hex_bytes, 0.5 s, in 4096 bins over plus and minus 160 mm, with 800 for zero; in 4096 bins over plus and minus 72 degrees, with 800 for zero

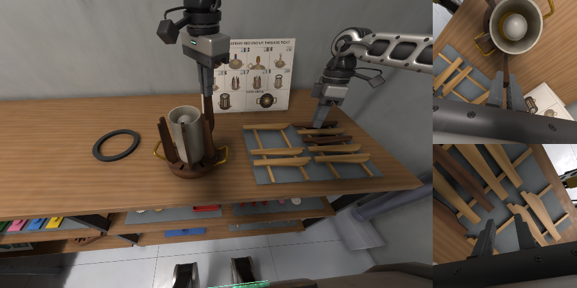R 326 303 373, 0 98 -22, -38 -21 -90, 31. L -25 186 355, 0 100 0, -61 0 79, 7. Base. Head -5 48. Camera 427, 0 74 67, 100 0 0

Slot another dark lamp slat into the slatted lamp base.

88373584C8FD7DB60CB8587380988C800800800FF5800800800800800
